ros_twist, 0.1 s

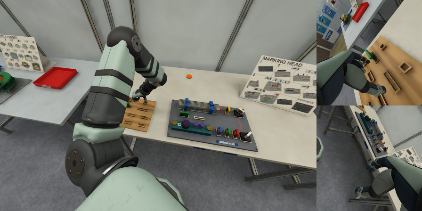R 322 -485 182, 0 0 -100, 57 82 0, 51, tips 12 8 104, 20 71 105, 5 71 105, -8 34 56. L 400 448 96, 1 -2 -100, 47 -88 2, 48, tips 13 2 104, 13 -81 105, 5 -37 62, -8 -34 55. Base. Head 40 52. Camera 112 47 654, 47 40 -78, 64 -76 0

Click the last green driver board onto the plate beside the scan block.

right_twist: {linear: {x: 0.000, y: 0.000, z: 0.000}, angular: {x: 0.00, y: 0.00, z: 0.00}}
right_gripper: {position: 0.051}
right_thumb: {thumb_x: 0.000, thumb_y: 0.000, thumb_z: 0.000}
right_index: {index_x: 0.000, index_y: 0.000, index_z: 0.000}
right_middle: {middle_x: 0.000, middle_y: 0.000, middle_z: 0.000}
right_ring: {ring_x: 0.000, ring_y: 0.000, ring_z: 0.000}
left_twist: {linear: {x: -0.110, y: 0.209, z: -0.008}, angular: {x: 0.02, y: 0.04, z: -0.06}}
left_gripper: {position: 0.048}
left_thumb: {thumb_x: 0.000, thumb_y: 0.000, thumb_z: 0.000}
left_index: {index_x: 0.000, index_y: 0.000, index_z: 0.000}
left_middle: {middle_x: 0.000, middle_y: 0.000, middle_z: 0.000}
left_ring: {ring_x: 0.000, ring_y: 0.000, ring_z: 0.000}
cmd_vel: {linear: {x: 0.000, y: 0.000}, angular: {z: 0.00}}
head: {pan: 0.00, tilt: 0.00}
